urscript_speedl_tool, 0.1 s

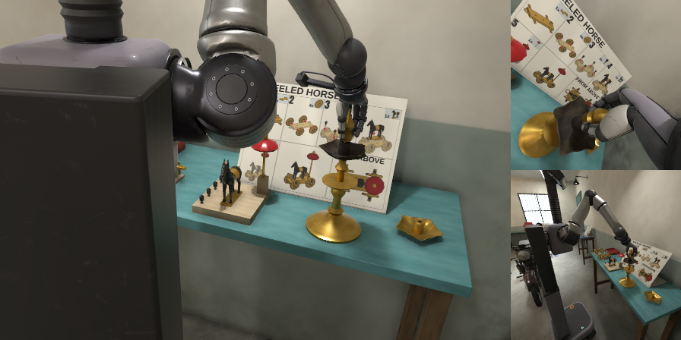R 206 322 853, 0 100 -1, 50 1 87, 19, tips 13 24 104, 17 55 105, 3 55 106, -10 50 102. Base. Camera 566, 2 44 90, 100 -4 0

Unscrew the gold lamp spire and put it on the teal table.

speedl(in_tool([-0.001, -0.007, -0.001, -0.02, -0.02, -2.23]), a=5)
rq_move(243)
set_thumb([0.000, 0.000, 0.000])
set_index([0.000, 0.000, 0.000])
set_middle([0.000, 0.000, 0.000])
set_ring([0.000, 0.000, 0.000])
set_base([0.000, 0.000, 0.00])
